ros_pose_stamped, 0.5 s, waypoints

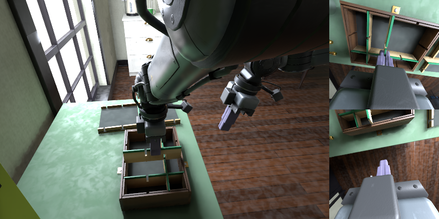R 125 29 148, 0 26 -97, 100 0 0, 0. L 102 237 98, 0 0 -100, 100 0 0, 4. Camera -300 254 518, 82 -9 -57, -11 -99 0
right_pose: {position: {x: 0.1252, y: 0.0294, z: 0.1484}, orientation: {x: -0.700, y: -0.702, z: -0.090, w: 0.092}}
right_gripper: {position: 0.0000}
left_pose: {position: {x: 0.1017, y: 0.2369, z: 0.0982}, orientation: {x: -0.706, y: -0.708, z: 0.000, w: 0.001}}
left_gripper: {position: 0.0043}

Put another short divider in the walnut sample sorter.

right_pose: {position: {x: 0.1252, y: 0.0293, z: 0.1482}, orientation: {x: -0.701, y: -0.701, z: -0.090, w: 0.092}}
left_pose: {position: {x: 0.1016, y: 0.2368, z: 0.0932}, orientation: {x: -0.706, y: -0.708, z: 0.000, w: 0.001}}
left_gripper: {position: 0.0003}
